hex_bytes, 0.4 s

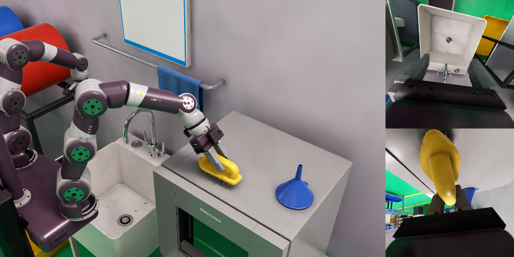R 89 824 937, 54 77 -35, 62 -8 78, 30. L -463 938 1426, 0 100 0, -76 0 65, 94. Camera 2308, 0 59 81, 100 1 0

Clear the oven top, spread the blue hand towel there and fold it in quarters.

77D81B6286F37C369AFF88027F97FF800800800000
